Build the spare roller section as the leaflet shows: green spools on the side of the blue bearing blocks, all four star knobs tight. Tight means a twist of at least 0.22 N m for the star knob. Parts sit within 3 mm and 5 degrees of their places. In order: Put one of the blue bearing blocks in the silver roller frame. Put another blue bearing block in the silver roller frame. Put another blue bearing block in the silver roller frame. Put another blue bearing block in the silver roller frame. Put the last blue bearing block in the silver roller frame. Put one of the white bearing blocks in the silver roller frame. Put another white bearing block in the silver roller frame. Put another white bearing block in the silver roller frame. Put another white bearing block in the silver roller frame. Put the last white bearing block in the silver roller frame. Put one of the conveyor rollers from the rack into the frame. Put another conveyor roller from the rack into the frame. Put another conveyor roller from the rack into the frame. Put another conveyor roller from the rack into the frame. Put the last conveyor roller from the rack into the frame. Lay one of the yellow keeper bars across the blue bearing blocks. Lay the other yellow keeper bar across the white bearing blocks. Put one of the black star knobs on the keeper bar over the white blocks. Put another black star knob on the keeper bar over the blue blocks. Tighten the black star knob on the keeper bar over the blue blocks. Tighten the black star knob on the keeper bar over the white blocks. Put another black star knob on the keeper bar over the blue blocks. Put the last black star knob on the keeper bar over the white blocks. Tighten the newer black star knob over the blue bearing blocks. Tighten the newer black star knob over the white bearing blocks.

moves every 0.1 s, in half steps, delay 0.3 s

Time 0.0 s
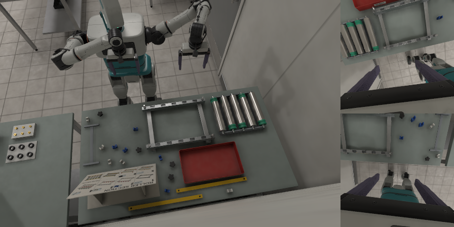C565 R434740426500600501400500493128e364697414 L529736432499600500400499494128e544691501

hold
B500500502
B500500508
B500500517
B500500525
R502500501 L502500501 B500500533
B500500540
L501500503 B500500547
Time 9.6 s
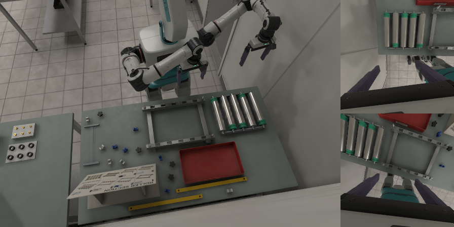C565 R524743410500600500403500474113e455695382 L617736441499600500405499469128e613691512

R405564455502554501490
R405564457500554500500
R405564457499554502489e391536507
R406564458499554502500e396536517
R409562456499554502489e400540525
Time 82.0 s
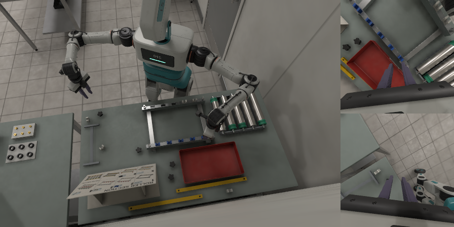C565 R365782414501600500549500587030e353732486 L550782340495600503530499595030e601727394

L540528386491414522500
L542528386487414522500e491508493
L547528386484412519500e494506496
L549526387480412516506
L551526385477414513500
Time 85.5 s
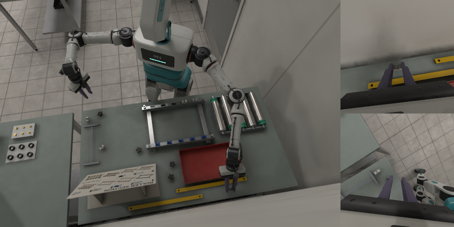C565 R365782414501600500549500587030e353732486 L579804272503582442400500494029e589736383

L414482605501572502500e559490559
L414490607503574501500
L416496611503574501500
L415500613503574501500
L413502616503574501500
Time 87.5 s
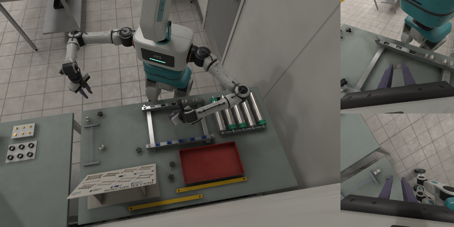C565 R365782414501600500549500587030e353732486 L495793389470582549585499553029e586734381

L470524552501532502500e432512479
L486534525500510500500e474510493
L497526508
hold
hold
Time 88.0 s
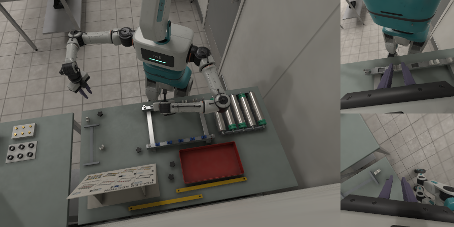C565 R365782414501600500549500587030e353732486 L484798407493582557599499514029e565738372

hold
L500502500
L501506502
L501508502
L503510501
L502512499
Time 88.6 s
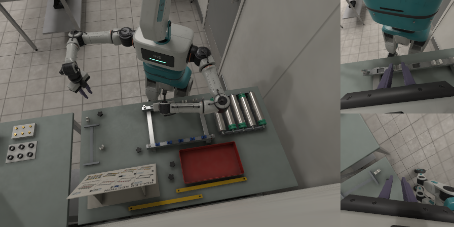C565 R365782414501600500549500587030e353732486 L484799407492582557599499515029e565738372

L500512500
L500512500
L500512500
L500510500
hold
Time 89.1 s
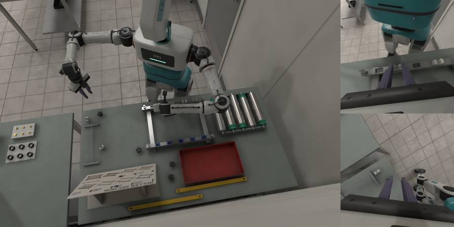C565 R365782414501600500549500587030e353732486 L485802407492582557599499515029e565740372

hold
L500502500500500500514
L500502500500500500511
hold
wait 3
R498504494500506500504 L499494498
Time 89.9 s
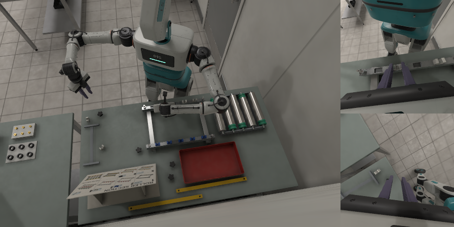C565 R365782414501600500549500587030e353732486 L485804407492582557599500515035e565741372

R493518475500522500500 L504472494
R484536451500540500503 L519454482496500500500
R474554424500558500500 L549454454487500499500e545458511
R469564407500572500500 L573464428480500497500
R468564403501578502500 L585476414477500496500
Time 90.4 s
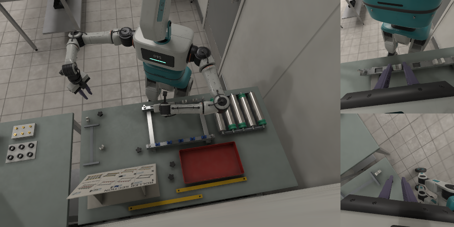C565 R364784410501600500559500581030e353733481 L486800406492582556599500515040e567738373

R470560415499570503500 L589482413475502497500
R480558446497546503500 L589482413474502495500e560476533
R488548475497522503505 L588480416474500495500e556480535
R495526491 L588478416474500495500e552486536
L590478415476500494500e551486539
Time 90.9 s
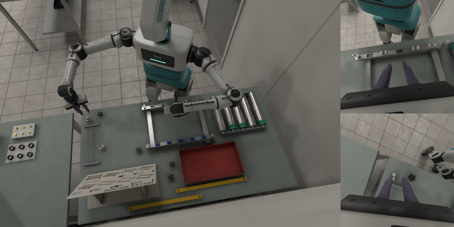C565 R357799388501600501594499534033e358738463 L504792388493591541599501515040e582731379

R500502500 L589476413476500494500e541492534
R497498499500500500497 L585474414474500495500e539494535
L583476413474500495500e534490532
L578478419477500496500e524498525
L562482438481502496500e518504519
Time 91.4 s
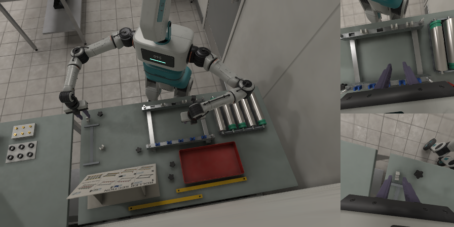C565 R355806385500600500597500525038e359740460 L531785363498599517599500515040e598727391

L545490460488502496500e515500516
R500500500 L522496479493500498500
hold
hold
hold
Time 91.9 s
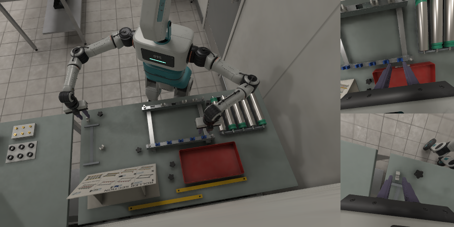C565 R355806385500600500597500525035e359740460 L548780347500600500599500515040e603726396

hold
R501522502
R500544504
R500550504
R501544502
R502526499
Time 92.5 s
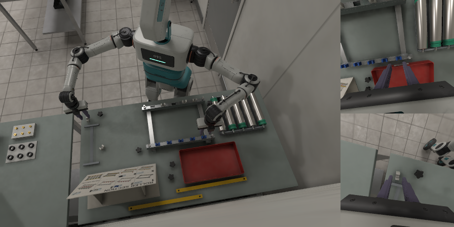C565 R356809385500600500597500525035e359742460 L548780346500600500599500515040e603726396

hold
R500500500
R500500500500500500465
hold
hold
hold
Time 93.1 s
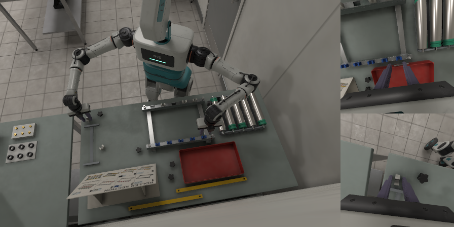C565 R356816386500600500597500525035e359744460 L548780346500600500599500515040e603726396

hold
hold
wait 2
R503474501
R509444501500498500500
R529420504500488500500
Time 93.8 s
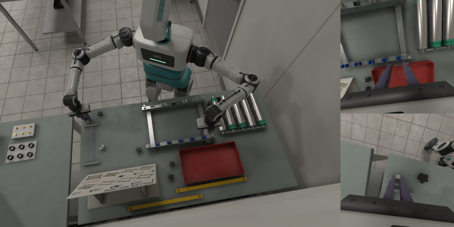C565 R356816386500600500597500525015e359744460 L548780346500600500599500515040e603726396

R550410509500478500500
R569410512500472500500
R585422515501470497500
R598444516502462499500
R611466516502456499500e506484481
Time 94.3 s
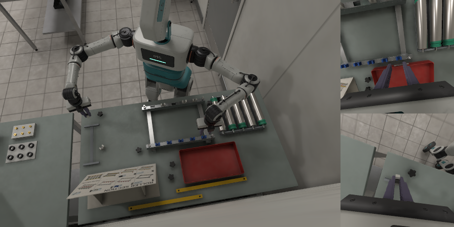C565 R366796387500600499592501539015e358737462 L548780346500600500599500515040e603726396

R618488519502454499500
R622498522502454499500
R622502522501456497500 L500498500
R620502519501456497500
R621500514501456497500
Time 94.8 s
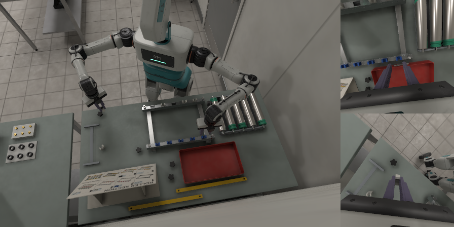C565 R396787393499600499570501571015e359735457 L548780346500600500599500515040e603727396

R621500514502456499500
R622500516502456499500
R622500516501456497500e551478432
R618498519499456498500e556470434
R615498523499456498500e564484433
